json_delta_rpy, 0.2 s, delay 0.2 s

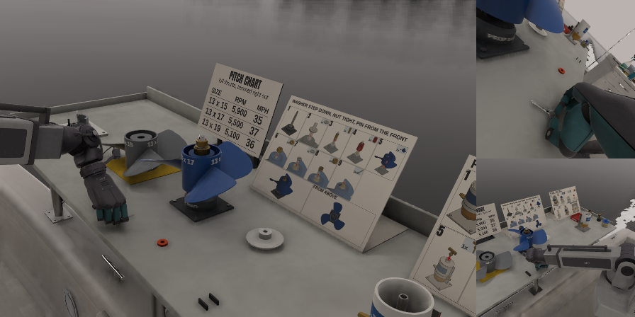R 547 -68 816, 0 0 -100, -26 -97 0, 0, tips 18 36 104, 19 58 104, 7 35 83, -8 30 75, -17 31 66. Base. Camera -207 -883 1470, 79 48 -39, 53 -85 4

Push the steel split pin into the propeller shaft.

{"arm": {"position": {"x": -0.8, "y": 0.7, "z": 9.0}, "middle": {"middle_x": 0.0, "middle_y": -0.3, "middle_z": -2.4}, "ring": {"ring_x": 0.1, "ring_y": -0.6, "ring_z": -1.9}, "little": {"little_x": 0.0, "little_y": -1.4, "little_z": -2.6}}}
